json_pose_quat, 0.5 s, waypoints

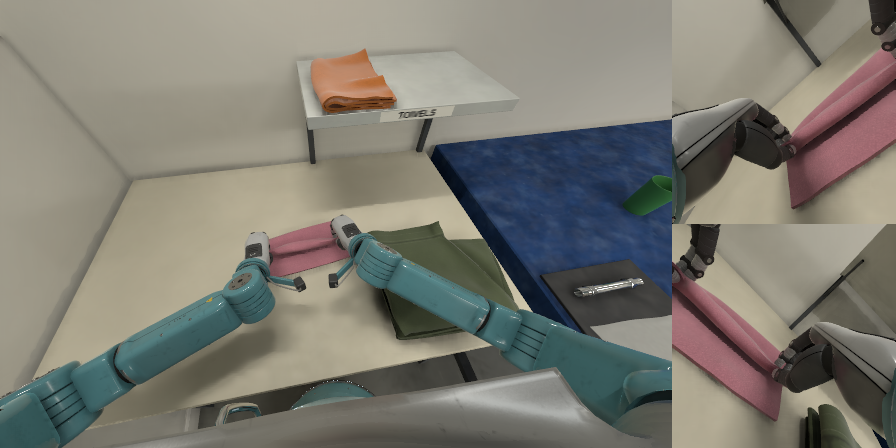R 501 -68 32, 36 8 -93, 91 19 37, 1, tips 16 42 122, 21 59 125, 4 57 124. L 480 124 32, 37 6 -93, -92 -15 -37, 2, tips 16 -41 122, 21 -58 125, 4 -59 125. Base. Head -8 52. Camera 138 -10 569, 61 -8 -79, -14 -99 0
{"right": {"position": [0.501, -0.068, 0.032], "rotation": [0.119, 0.617, 0.764, 0.148], "gripper": 0.001, "thumb": [0.016, 0.042, 0.122], "index": [0.021, 0.059, 0.125], "middle": [0.004, 0.057, 0.124]}, "left": {"position": [0.480, 0.124, 0.032], "rotation": [0.145, -0.746, 0.637, -0.124], "gripper": 0.002, "thumb": [0.016, -0.041, 0.122], "index": [0.021, -0.058, 0.125], "middle": [0.004, -0.059, 0.125]}, "base": [0.000, 0.000, 0.000], "head": [-0.139, 0.909]}

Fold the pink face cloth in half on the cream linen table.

{"right": {"position": [0.491, -0.070, 0.025], "gripper": 0.000, "thumb": [0.017, 0.054, 0.118], "index": [0.020, 0.046, 0.121], "middle": [0.004, 0.053, 0.123]}, "left": {"position": [0.476, 0.124, 0.025], "rotation": [0.146, -0.746, 0.638, -0.121], "gripper": 0.000, "thumb": [0.017, -0.052, 0.118], "index": [0.021, -0.049, 0.121], "middle": [0.004, -0.053, 0.123]}}
